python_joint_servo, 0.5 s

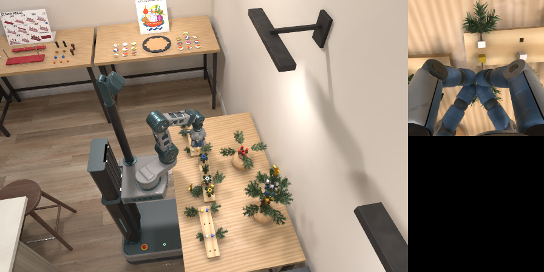R joints -35 5 -13 137 1 56 -13, 397 213 115, 0 -1 -100, 73 68 -1, 6, tips 0 -14 153, 13 0 152, 0 11 152, -11 0 152. Torso joints 595. Base. Camera 303 -984 1665, 7 63 -77, 99 -12 -1
arm.servo_j([-0.617, 0.082, -0.219, 2.394, 0.013, 0.970, -0.223])
arm.gripper.move(0.006)
arm.move_thumb(0.000, -0.014, 0.153)
arm.move_index(0.013, 0.000, 0.152)
arm.move_middle(0.000, 0.011, 0.152)
arm.move_ring(-0.011, 0.000, 0.152)
torso.move(0.595)
base.move(0.000, 0.000, 0.000)

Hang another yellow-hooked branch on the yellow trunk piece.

arm.servo_j([-0.629, 0.060, -0.191, 2.435, 0.003, 0.895, -0.255])
arm.gripper.move(0.004)
arm.move_thumb(0.000, -0.017, 0.155)
arm.move_index(0.014, 0.000, 0.154)
arm.move_middle(0.000, 0.014, 0.154)
arm.move_ring(-0.014, 0.000, 0.154)
